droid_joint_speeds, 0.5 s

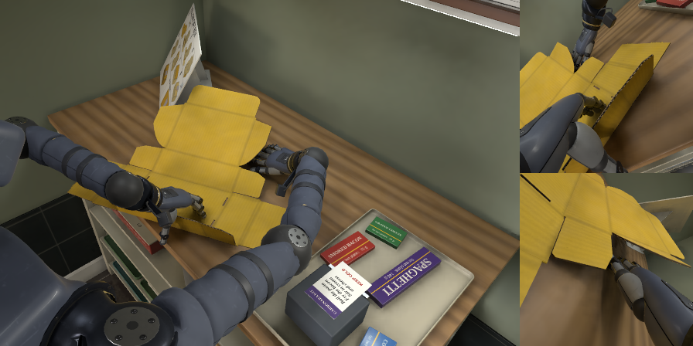R joints 71 17 -65 34 105 -53 -83, 756 -130 858, 34 8 -94, 24 96 17, 29, tips 56 104 74, 27 144 97, 4 153 102, -18 144 97, -40 123 85. L joints 78 25 -93 122 38 -83 82, 453 -10 894, 4 -1 -100, -95 31 -4, 96, tips 15 12 123, 21 -105 124, 4 -106 125, -12 -107 122, -28 -105 102. Torso joints 656. Base. Camera -72 -450 1653, 69 31 -66, 44 -90 3

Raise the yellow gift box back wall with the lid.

[0.01, -0.04, -0.17, 0.16, -0.01, 0.15, 0.23, 0.70, 0.000, 0.000, 0.000, 0.000, 0.000, 0.000, 0.000, 0.000, 0.000, 0.000, 0.000, 0.000, 0.000, 0.000, 0.000, 0.00, 0.00, 0.00, 0.00, 0.00, 0.00, 0.00, 0.00, 0.000, 0.000, 0.000, 0.000, 0.000, 0.000, 0.000, 0.000, 0.000, 0.000, 0.000, 0.000, 0.000, 0.000, 0.000, -0.001, 0.000, 0.000, 0.000]
